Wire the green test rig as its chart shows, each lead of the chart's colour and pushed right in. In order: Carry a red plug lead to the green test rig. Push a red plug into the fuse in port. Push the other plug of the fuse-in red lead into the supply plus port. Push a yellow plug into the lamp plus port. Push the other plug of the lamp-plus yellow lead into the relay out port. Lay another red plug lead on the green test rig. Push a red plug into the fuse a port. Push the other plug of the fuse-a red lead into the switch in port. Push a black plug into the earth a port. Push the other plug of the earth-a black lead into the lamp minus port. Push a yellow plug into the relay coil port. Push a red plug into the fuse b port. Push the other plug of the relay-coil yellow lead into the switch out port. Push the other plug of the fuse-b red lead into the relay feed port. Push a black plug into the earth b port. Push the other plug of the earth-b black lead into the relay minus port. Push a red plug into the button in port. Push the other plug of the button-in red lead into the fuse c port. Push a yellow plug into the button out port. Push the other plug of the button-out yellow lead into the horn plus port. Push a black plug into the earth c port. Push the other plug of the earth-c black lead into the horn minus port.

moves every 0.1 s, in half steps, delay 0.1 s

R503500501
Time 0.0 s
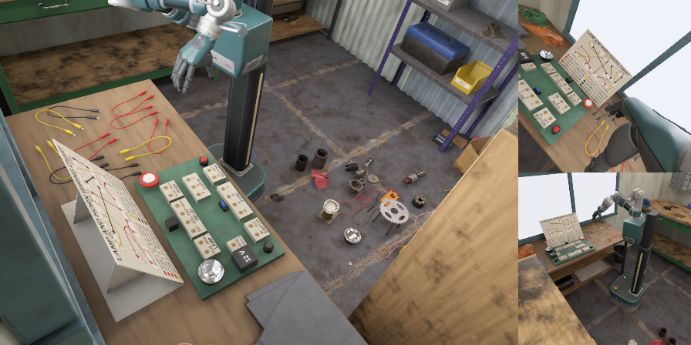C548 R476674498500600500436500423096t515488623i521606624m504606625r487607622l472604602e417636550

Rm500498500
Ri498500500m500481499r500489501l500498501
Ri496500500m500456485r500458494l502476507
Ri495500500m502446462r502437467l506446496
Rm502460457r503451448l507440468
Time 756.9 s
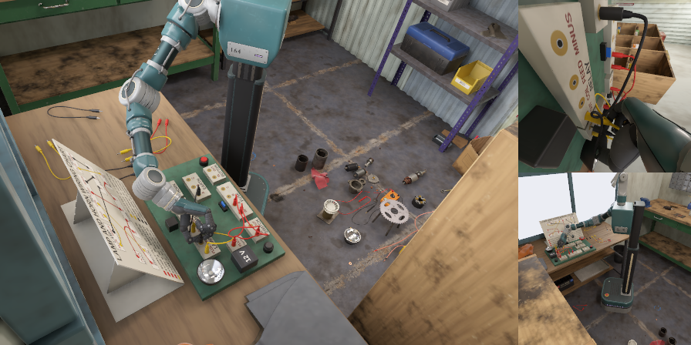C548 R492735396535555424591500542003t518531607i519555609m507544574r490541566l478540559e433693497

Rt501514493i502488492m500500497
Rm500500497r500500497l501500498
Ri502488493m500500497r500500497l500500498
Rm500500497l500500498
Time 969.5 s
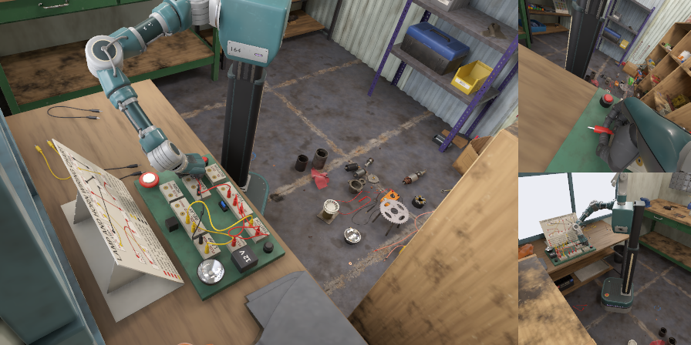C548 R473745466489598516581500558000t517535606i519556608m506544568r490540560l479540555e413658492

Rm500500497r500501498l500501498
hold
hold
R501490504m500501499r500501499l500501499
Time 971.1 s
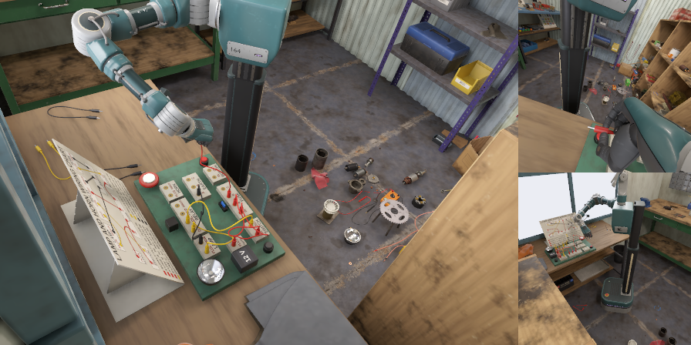C548 R478715479484594529587500548000t517535606i519556608m506545563r490542556l478542551e406643497

R514432510508504506500
R512436504508504504500e505466496
R511442501508506504500
R509444489505510502500
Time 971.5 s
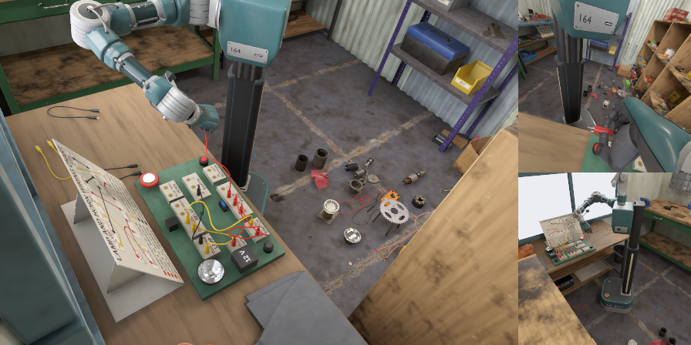C548 R481699481482592535589500545000t517535606i519556608m506545563r490542556l478542551e407635496

R506444475500512500500
R505444460497512499500
R504446450498510501500e511474490
R505450439500510500500
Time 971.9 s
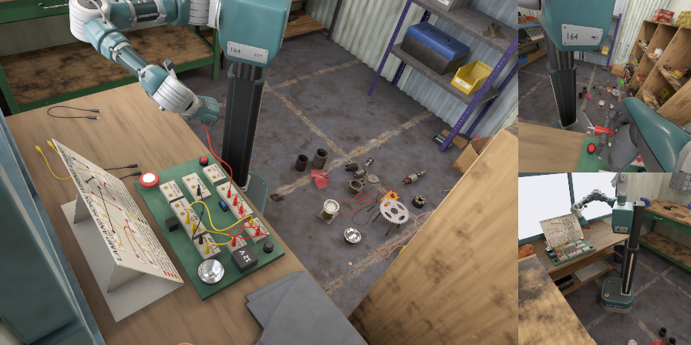C548 R481688473485592536593500538000t517535606i519556608m506545563r490542556l478542551e408630496

R505458435498512501500
R503470435497512499500
R500476437496512499500e519490483
R496486438491514499500
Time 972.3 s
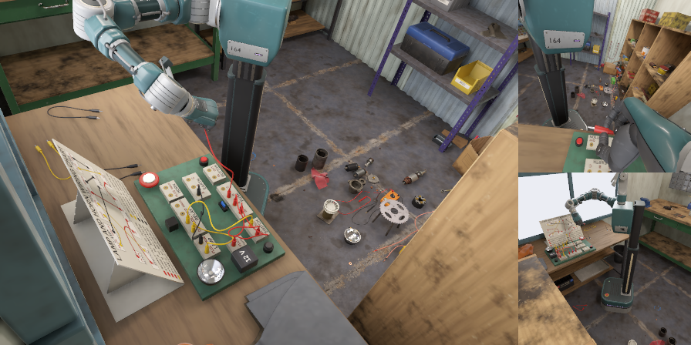C548 R482682461489593536595500531000t517535606i519556608m506545563r490542556l478542551e411628493

R493494437482516498500
R489502432478516497500
R486506427478516497500e505502496
R486508429478516497500
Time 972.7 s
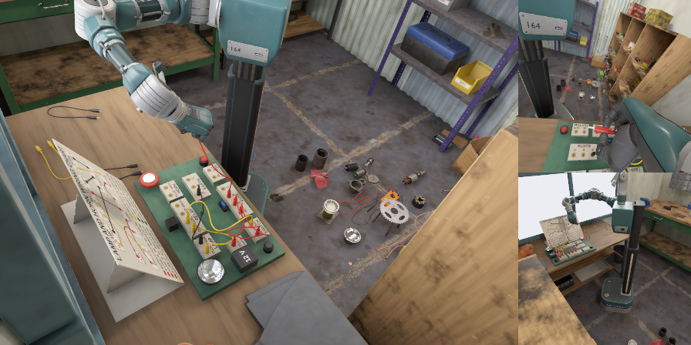C548 R480681447494596526598501520000t517535606i519556608m506545563r490542556l478542551e412628491

R488510434480516498500
R493506460487510498500
R499502485494504500500
R503500501
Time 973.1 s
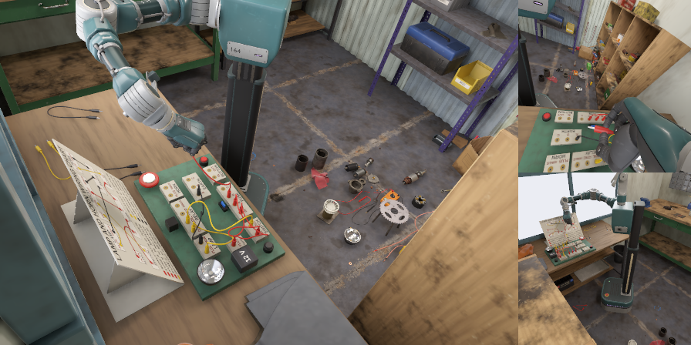C548 R477683435497599516599501511000t517535606i519556608m506545563r490542556l478542551e413629490

hold
hold
hold
R493504479491506499500
R486510458482514498500e495504504
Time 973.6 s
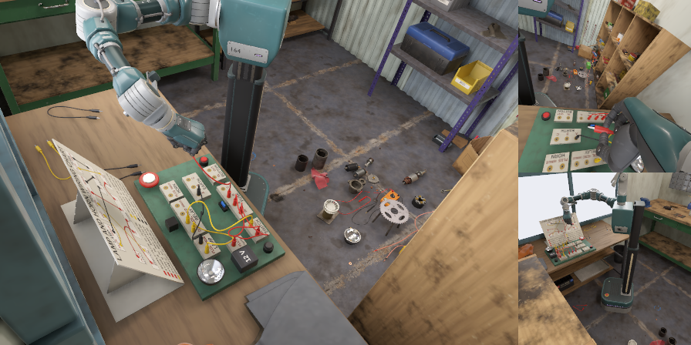C548 R477683435497599516599501511000t517535606i519556608m506545563r490542556l478542551e413629490

R487514456476516498500
R492514465474514498500
R495516474470512500500
R497522480467510503500
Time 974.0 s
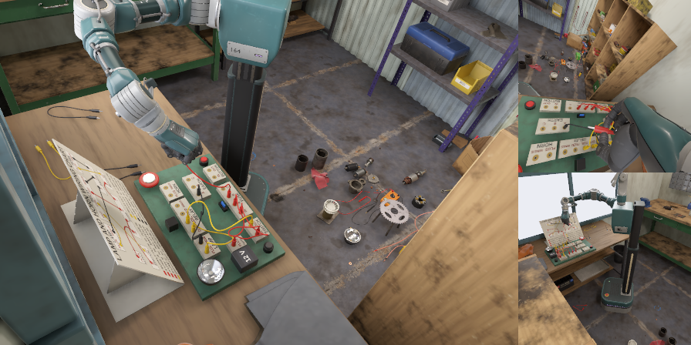C548 R474685426499600502600501501000t517535606i519556608m506545563r490542556l478542551e411630492

R498530482465510503500
R499534484467510503500e480506522
R499538485467510503500
R501540489465510503500
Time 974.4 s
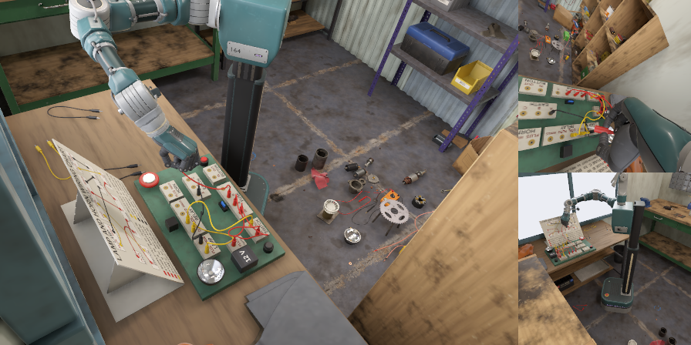C548 R473691421497598479600502494000t517535606i519556608m506545563r490542556l478542551e407631497

R499546492465510503500
R500548494465510503500
R501550496467510503500
R504550499468510505500
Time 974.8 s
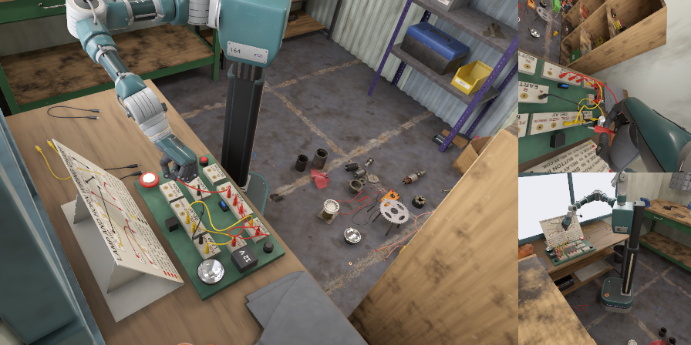C548 R472700417492590457599502486000t517535606i519556608m506545563r490542556l478542551e403633500

R505546502470508504500
R511538507472504503500
R508540510474504505500
R507544514470504506500
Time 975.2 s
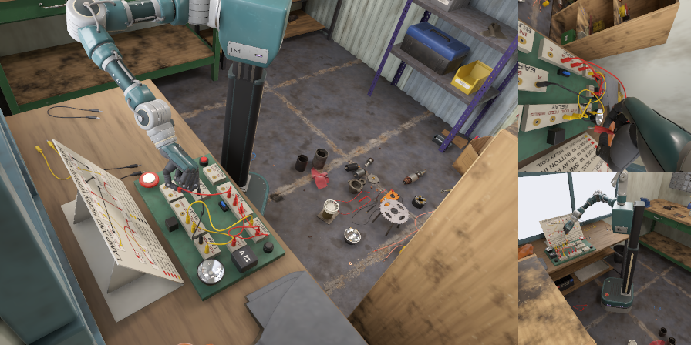C548 R473709417487579440598501480000t517535606i519556608m506545563r490542556l478542551e402638502

R506552517467506507500
R503558514465508508500
R503560509468508505500
R501560504473510496500
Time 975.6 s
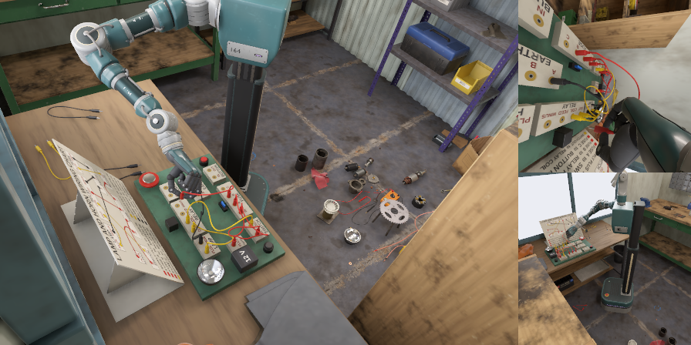C548 R474719419482564425597500476000t517535606i519556608m506545563r490542556l478542551e400663511

R503554501482510491500
R503542503489508491500
R503524503492504494500
R503512503495502498500
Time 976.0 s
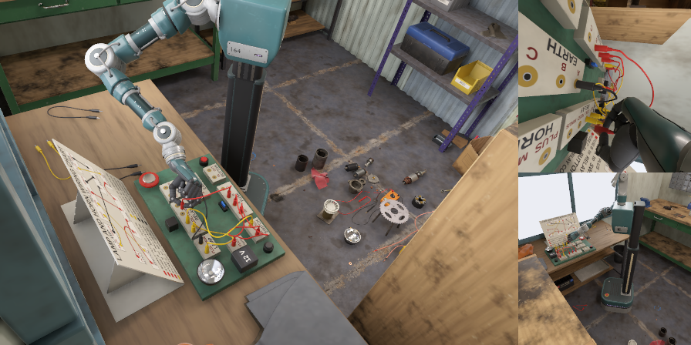C548 R474730419479554418595491470000t517535606i519556608m506545563r490542556l478542551e405684521

hold
hold
R502498499
hold
hold
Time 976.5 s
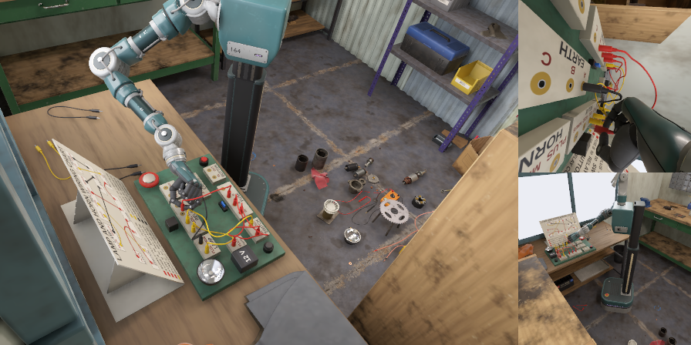C548 R474731419479553418595490470000t517535606i519556608m506545563r490542556l478542551e405685522

R503502501499500503500
R503504501497500503500
R501506504494500502500
R499504504494500502500
R501502504
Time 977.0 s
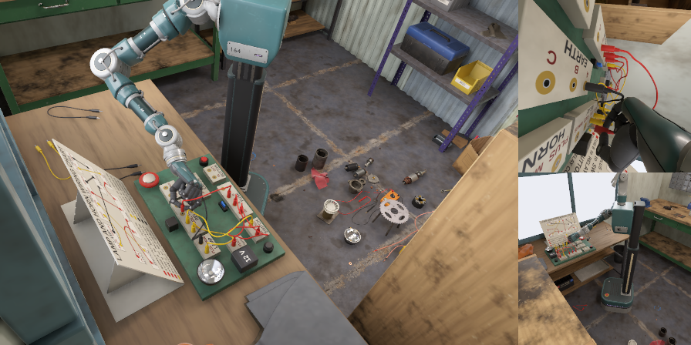C548 R474732419478551417595491470000t517535606i519556608m506545563r490542556l478542551e406687523

R503500501
hold
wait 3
R503500501
R503502501
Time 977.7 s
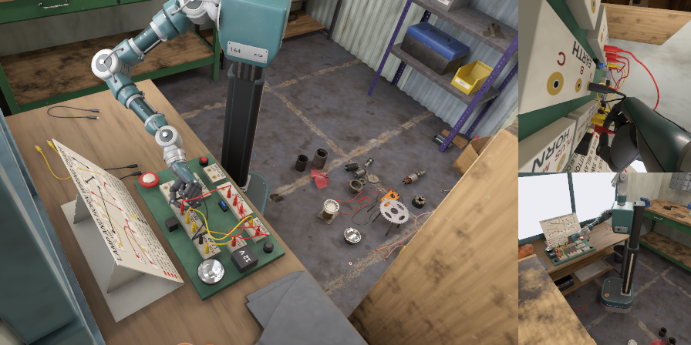C548 R474733420478550416595491470000t517535606i519556608m506545563r490542556l478542551e406688524

hold
R503502501
R501502504
hold
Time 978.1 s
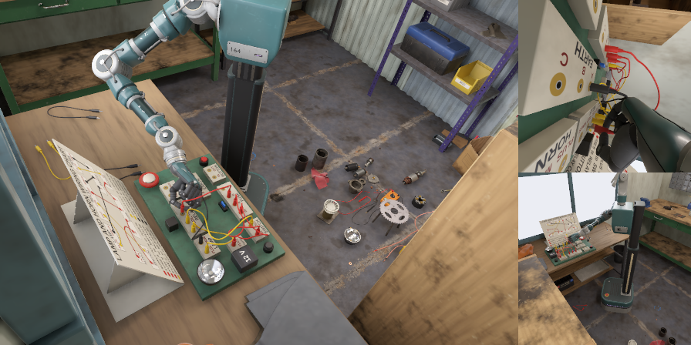C548 R474733420478550416595491470000t517535606i519556608m506545563r490542556l478542551e406688524

R503502503
hold
R503504501
hold
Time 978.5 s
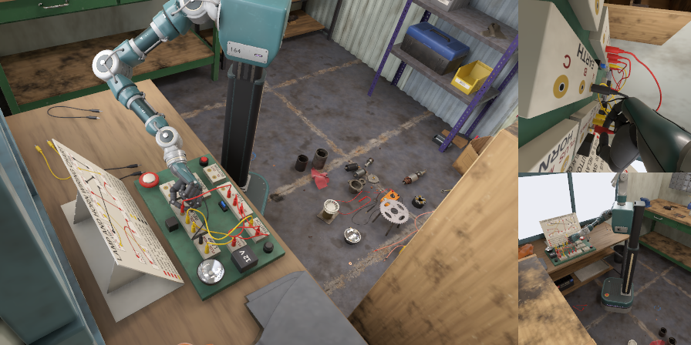C548 R474734420478550416595491470000t517535606i519556608m506545563r490542556l478542551e406689524

R501504502
hold
R501504502
R501498502
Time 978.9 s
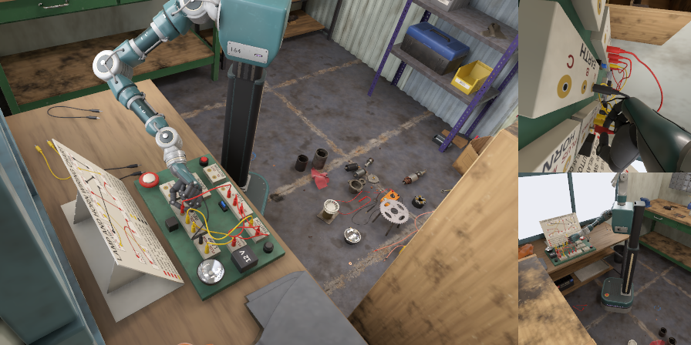C548 R474734420478550416595491470000t517535606i519556608m506545563r490542556l478542551e407689524

hold
hold
hold
hold
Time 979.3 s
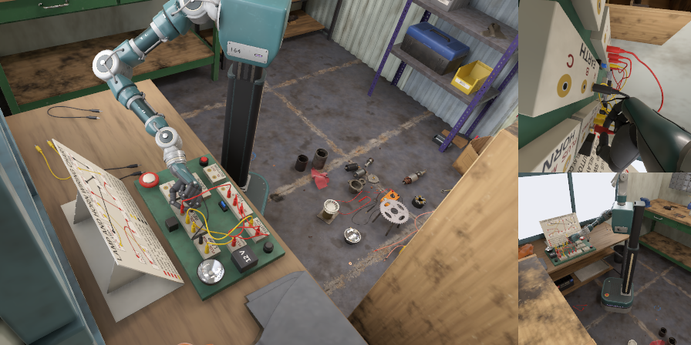C548 R474734420478550416595491470000t518535606i519556608m506545563r490542556l478542551e407689524

hold
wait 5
R503500501t501514493i502487492r500501500
R503502501t502515492i503486491
hold
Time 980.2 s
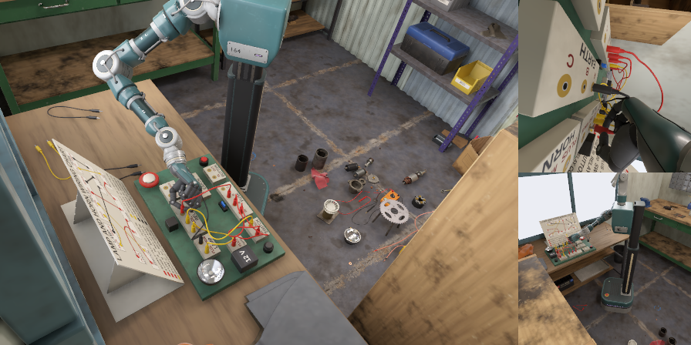C548 R474734420478550416595491470000t517535606i520556608m506545563r490543556l478542551e407689524

hold
hold
Ri503486492
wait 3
R503502501
R503504501
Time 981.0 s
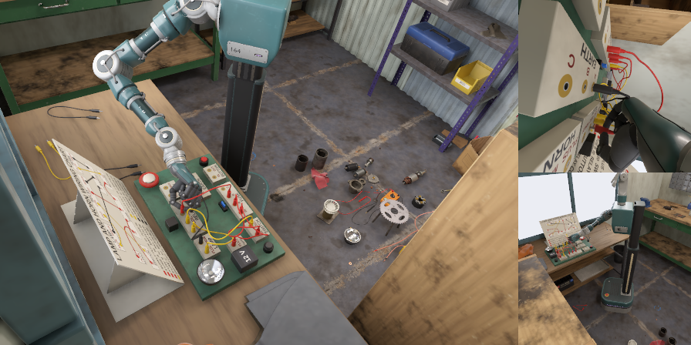C548 R474734420478550416595491470000t517536606i519556608m506545563r490543556l478542551e407689524

hold
hold
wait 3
R503504501
R503506501
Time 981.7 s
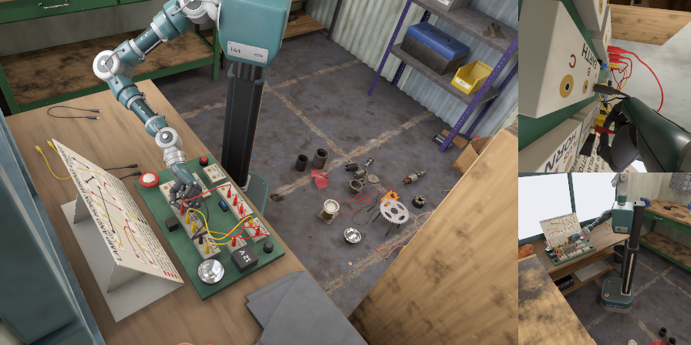C548 R474734420478550416595491470000t517536606i519556608m506545563r490543556l478542551e407689524

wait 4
Rt503516491
hold
hold
R503504503
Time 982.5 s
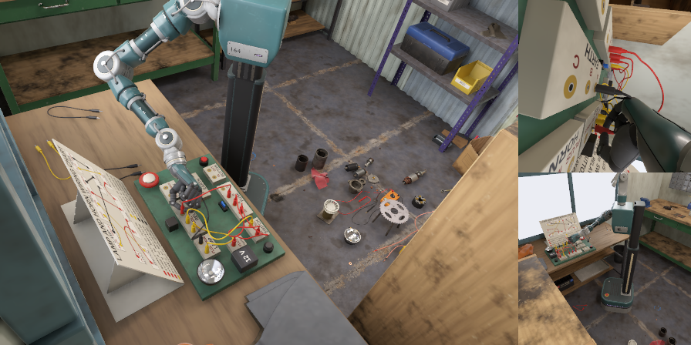C548 R474735420478550416595491470000t517536606i519556608m506545563r490543556l478542551e407690524

hold
hold
hold
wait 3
R503504501
